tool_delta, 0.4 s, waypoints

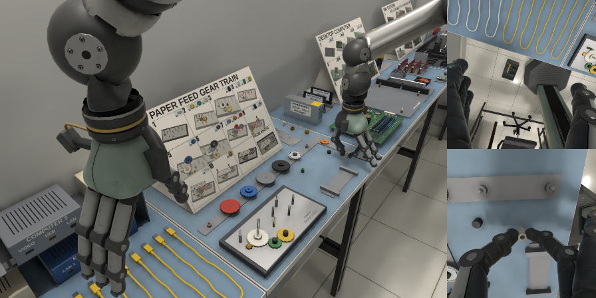R 362 591 851, 4 100 -3, 76 -5 -65, 7, tips 0 -12 145, 23 88 140, 0 12 147, -23 91 139. L -114 305 287, 0 100 0, 49 0 87, 126, tips 0 76 145, 23 -74 147, 0 -74 147, -23 -74 147. Base. Camera 1426, -3 55 84, 100 5 0

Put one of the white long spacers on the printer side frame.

R501501489500500500493t500504499i500505496m500493498r500503497 L500500500 B500500500
